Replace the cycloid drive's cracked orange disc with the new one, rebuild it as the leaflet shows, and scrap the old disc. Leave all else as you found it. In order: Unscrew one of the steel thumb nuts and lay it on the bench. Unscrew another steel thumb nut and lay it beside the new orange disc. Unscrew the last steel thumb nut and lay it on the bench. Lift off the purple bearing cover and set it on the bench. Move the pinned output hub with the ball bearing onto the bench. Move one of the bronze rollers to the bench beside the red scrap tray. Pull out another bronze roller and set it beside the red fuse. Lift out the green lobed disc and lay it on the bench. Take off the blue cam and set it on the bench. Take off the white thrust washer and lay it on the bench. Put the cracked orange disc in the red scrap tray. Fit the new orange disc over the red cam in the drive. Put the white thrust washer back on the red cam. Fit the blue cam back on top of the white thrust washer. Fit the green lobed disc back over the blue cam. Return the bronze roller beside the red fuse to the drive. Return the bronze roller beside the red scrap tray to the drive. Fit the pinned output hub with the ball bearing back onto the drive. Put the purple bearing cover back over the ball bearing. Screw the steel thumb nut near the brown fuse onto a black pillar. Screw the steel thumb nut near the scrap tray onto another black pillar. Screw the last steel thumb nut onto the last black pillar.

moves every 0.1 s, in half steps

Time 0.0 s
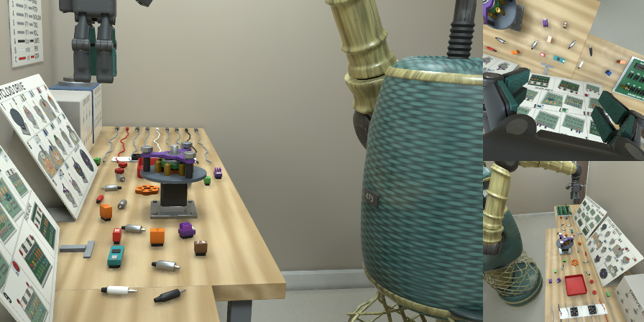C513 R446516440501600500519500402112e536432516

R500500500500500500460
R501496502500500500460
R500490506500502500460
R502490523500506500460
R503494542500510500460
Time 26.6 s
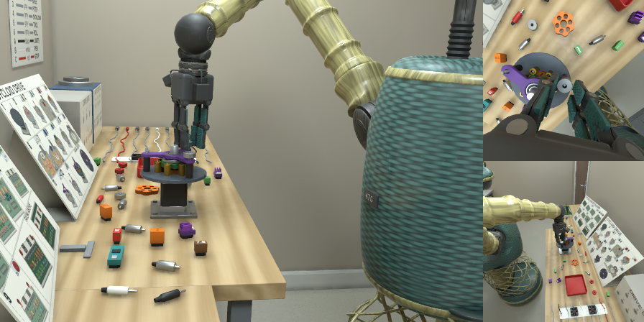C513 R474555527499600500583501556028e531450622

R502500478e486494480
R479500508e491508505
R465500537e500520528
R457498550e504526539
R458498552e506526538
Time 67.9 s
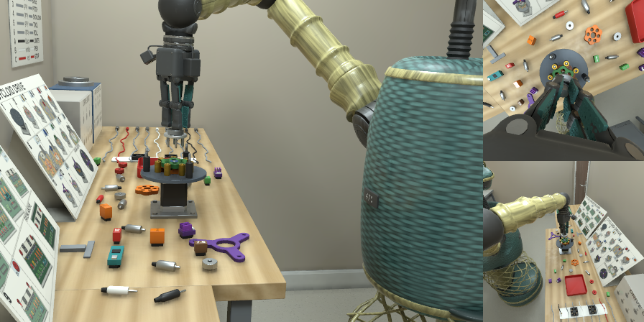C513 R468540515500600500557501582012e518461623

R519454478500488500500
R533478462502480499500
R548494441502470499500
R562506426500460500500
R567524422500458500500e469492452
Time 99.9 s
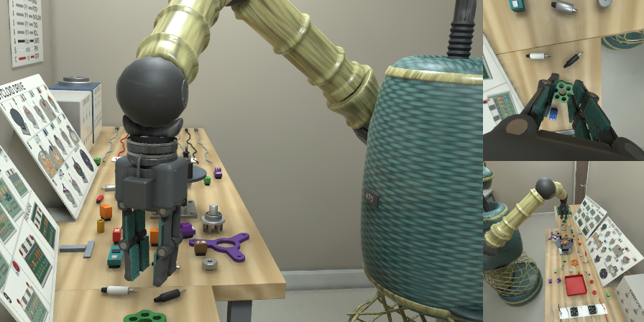C513 R473572409501600502596500471028e493466517

R495398600509500496500e514448593
R492400610511500496500e519448595
R493412614513500495500e520454593
R495438613513500495500e516466588
R494466615513500495500e512478583
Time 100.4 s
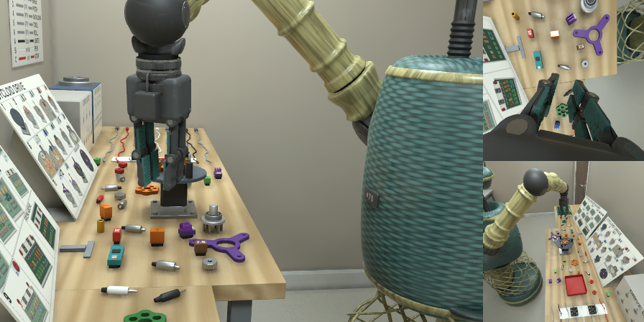C513 R472549438503599511596500472028e498453543

R494486615516500496500e510486577
R494496615516500496500e509488576
R493500614513500495500e509492576
R492500616513500495500e512494577
R492500616514500497500e514496576
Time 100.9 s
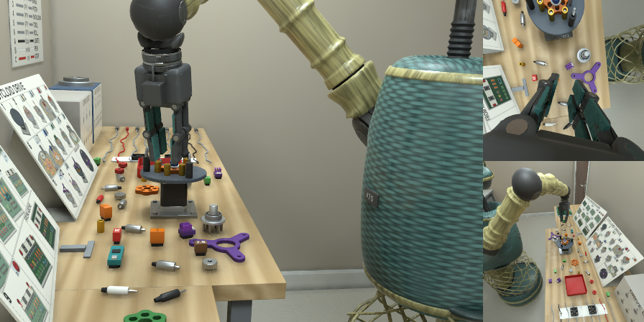C513 R470547466506598521596500472028e501450565

R493500614514500497500e515496573
R495500613514500497500e517498573
R494500615514500497500e519502574
R493498614513500495500e521504573
R494500609513500495500e522506569
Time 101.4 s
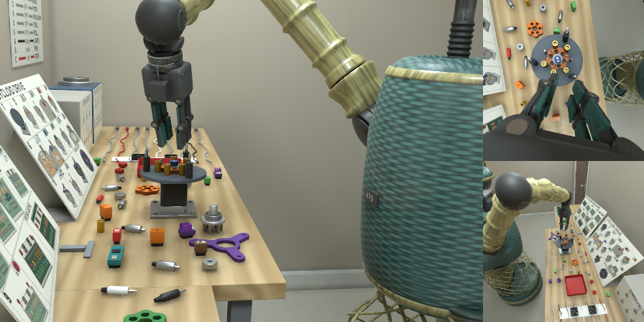C513 R469547497509595531596500472028e506450586

R495500596512500498500e520504559
R496502574510500498500e515504546
R497510548508500499500e505506526
R497522527
R497534510
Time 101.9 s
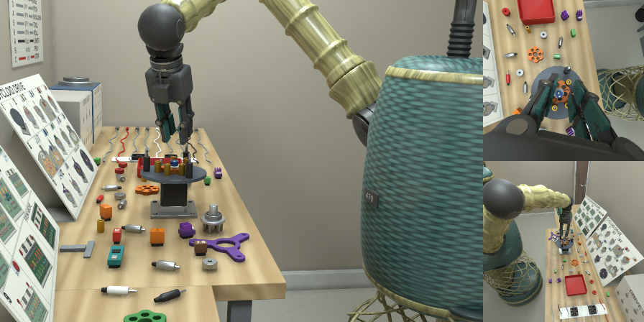C513 R468549517511592538596500472028e509452597

R501540502
R502534499
R500520500
hold
hold
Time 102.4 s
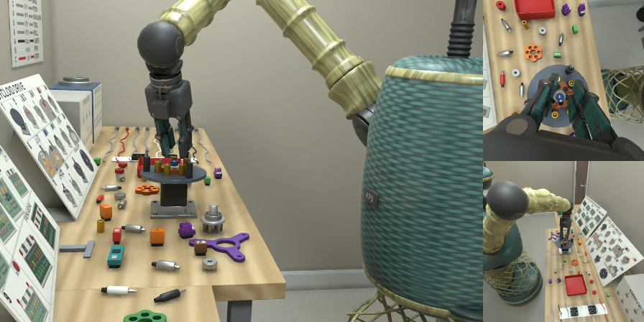C513 R468556518511591539596500472028e506454596

R499500498
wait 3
R502500499
R501502497
R501504497500502500500
R499506498
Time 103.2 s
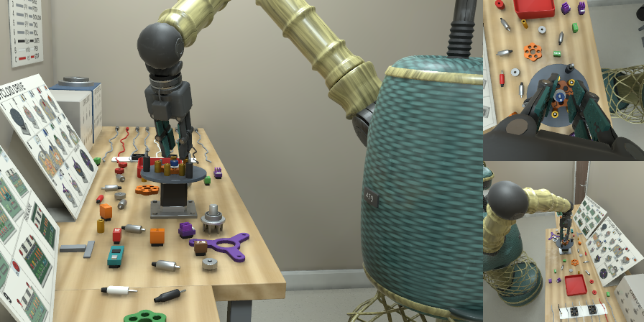C513 R468557517511591539596500472028e506454595

R500508500
R500508500
R502508499
R502508499
R500508500e492508501
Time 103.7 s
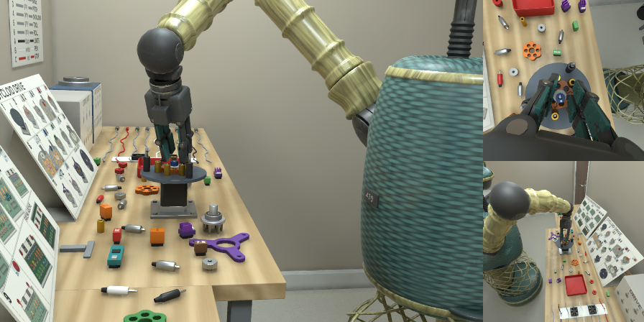C513 R468559517511591539596500471028e505454595

R500508500
R500506500
hold
hold
R502500499500500500485
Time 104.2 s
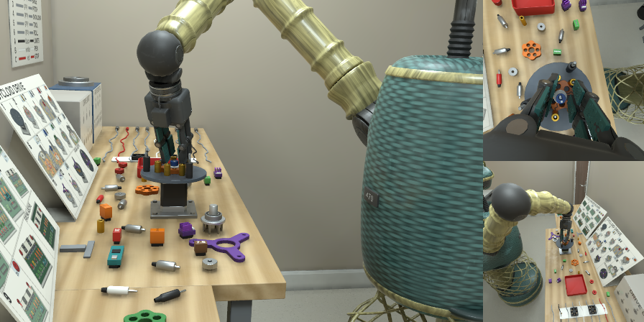C513 R468560518511591539596500471028e504455595

hold
R499500498
hold
hold
R500500500500500500495
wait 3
R499492498
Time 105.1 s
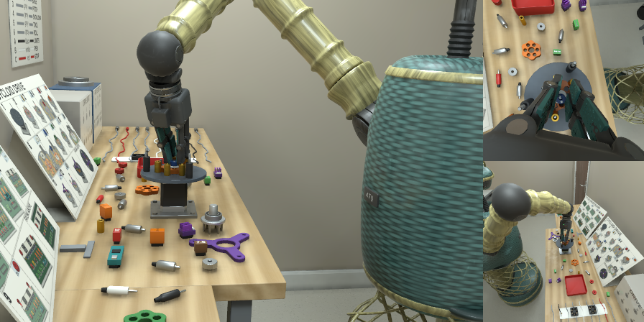C513 R468560518512591539596500471017e504455595

R499482498
R500460500
R502442499e523484511
R505434507500508500500e528484517
R511440517502520499500e529484521
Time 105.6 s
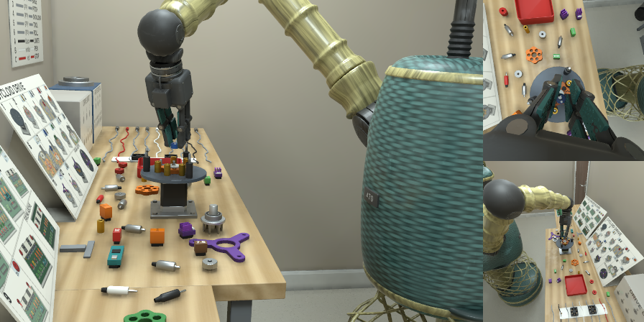C513 R468549518512592538595500469017e509452597

R520460537500542500500
R529480555499562498500
R536498568499576498500e546500566
R537510571500582500500e550506575
R537528571500582500500e551512579
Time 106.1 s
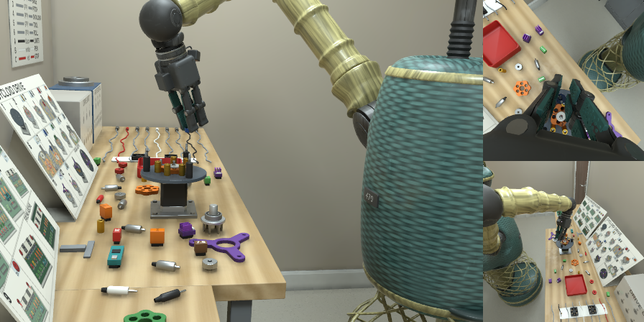C513 R476545533531592525562500422017e521451613

R537544571499580498500e550520582
R536566568499578498500e545528579
R531584559500570500500e537532571
R521594539500548500500e511532545
R510598520500526500500e484530521
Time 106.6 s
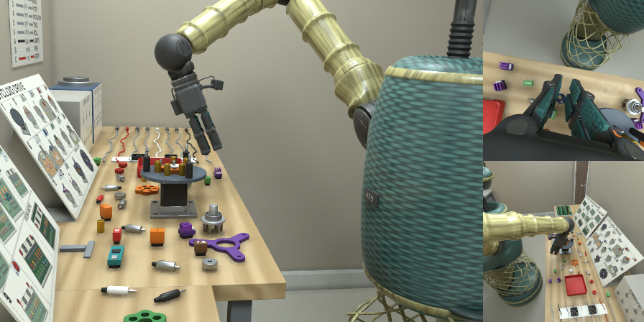C513 R485564549541591500502499400017e531458632

R503596507e467526502
R501584502501502502500e461524493
R500564500e467518493
R500544500e478514493
R502524499
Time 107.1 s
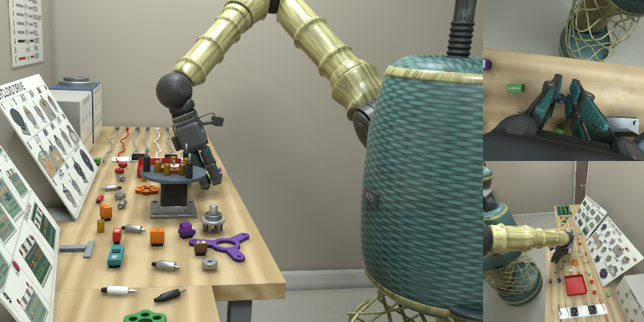C513 R485584550541591499497500400017e522464631

R501512497
R499506498
R500506500
R500506500
R502506499
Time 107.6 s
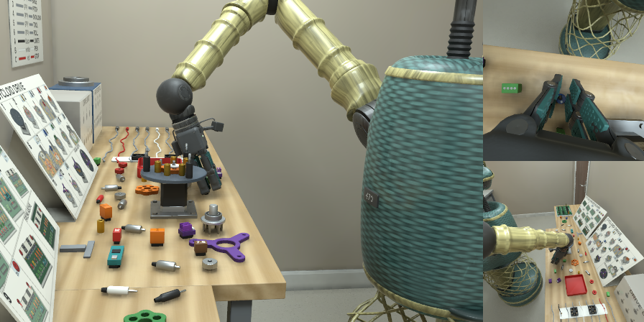C513 R485587550541591499497500400017e521464630

hold
hold
R500502500500500500511
R500498500
R502494499
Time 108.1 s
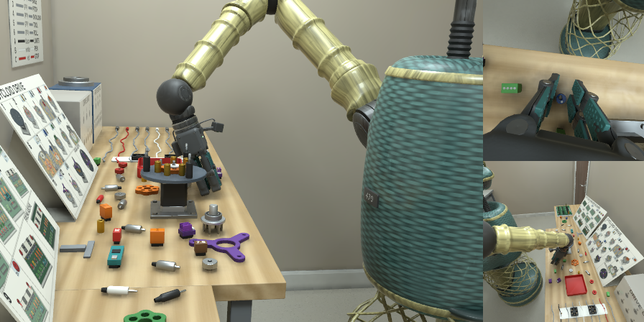C513 R485587550540591499497500400026e521464630

R501486497
R501470497
R500456500e521492511
R500462500
R500478500
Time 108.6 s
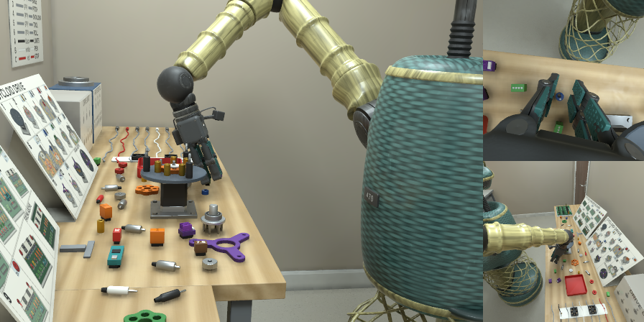C513 R486579550540592499497500400028e525462632

R499490498
hold
hold
hold
R500494500500500500505
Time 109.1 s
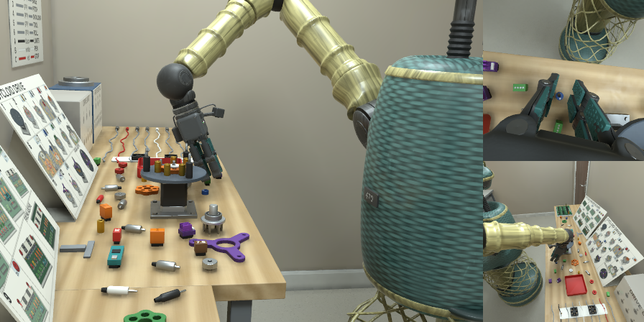C513 R485578550540591499497500400028e525462631

R502486499
R502464499
R499440498499498498500e526486505
R496416489499488498500e522480496
R490402478500476496500e509474478
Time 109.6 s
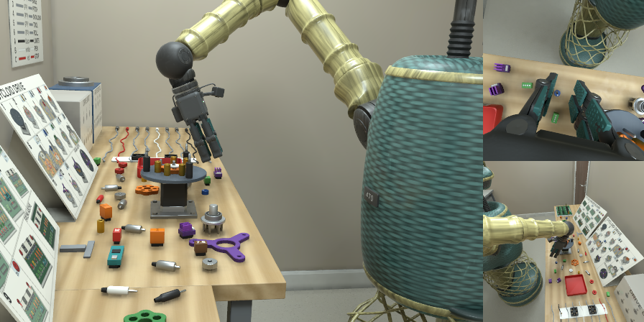C513 R485565549541591500501499400033e531458632

R480398458504452492500e481468443
R471406440505430490500e452466413
R464430428506420487500e433472395
R462456427508416488500e429480390
R463480429509416490500e431488389
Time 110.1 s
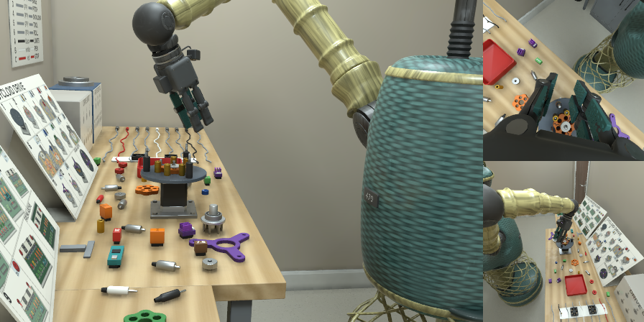C513 R476543533537587533565500424033e519451610

R463494429511416489500e437496394
R465508434510424492500e443502406
R468522444509434495500e454506423
R480540465506456498500e463512448
R491554482503480501500e470518471
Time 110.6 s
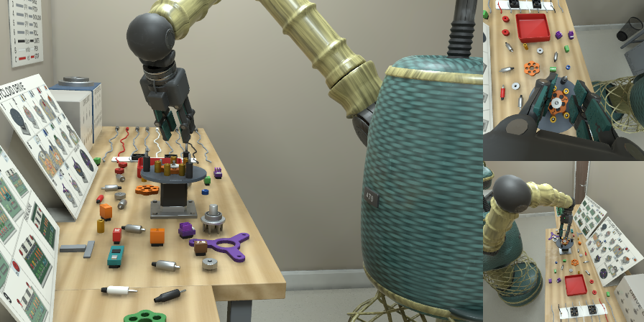C513 R468548519518582554595500469033e505451588

R497556497500494500500e475518486
R500550500500498500500e479518491
R502534499
R501518497
hold
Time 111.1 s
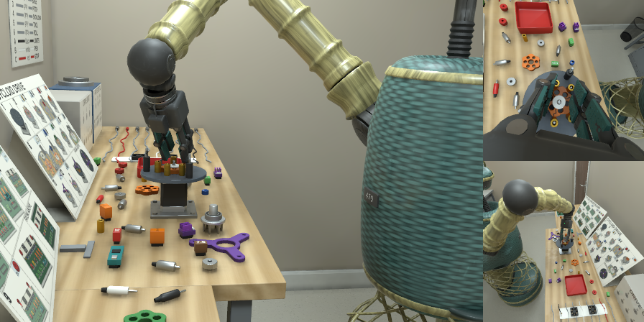C513 R468558519516582555596500472033e500455585

R500500500
hold
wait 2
R500502500
R500504500
R500508500
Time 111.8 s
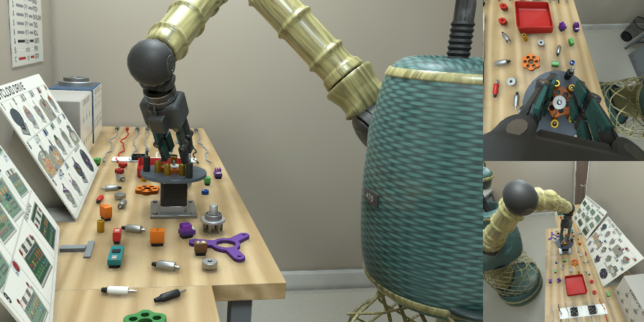C513 R468559519516582555596500472033e500455585

R502508499
R502506499
R499506498
R499508498
R500508500
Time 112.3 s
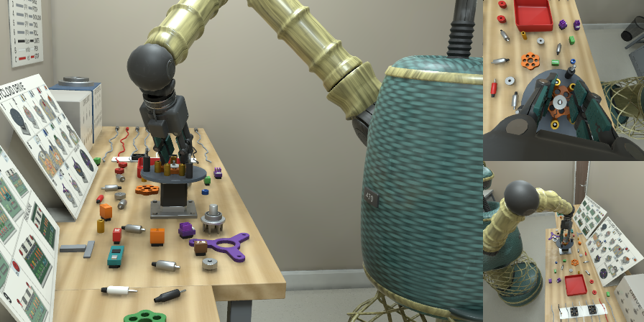C513 R468561519516582555596500472033e499456584

R500500500
hold
hold
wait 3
R502500499500500500487
hold
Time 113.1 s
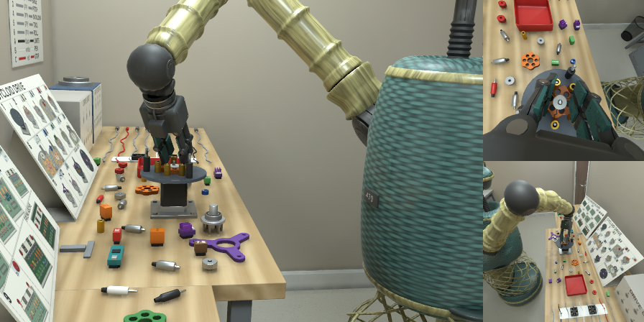C513 R468561519516582555596500472030e500456584

hold
hold
hold
hold
R500494500
R500484500
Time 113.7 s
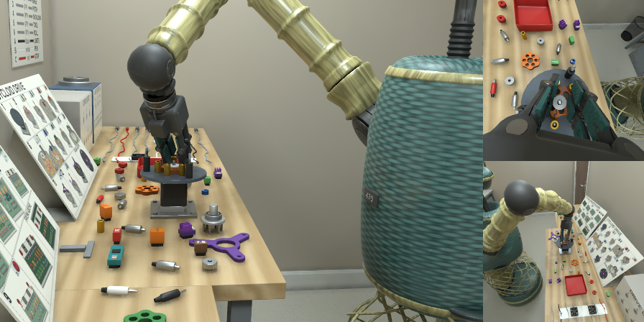C513 R468561519516582555596500472024e500456585

R500462500
R502442499e524480512
R507428497e528478513
R515424494e533474509
R534440489e533472503
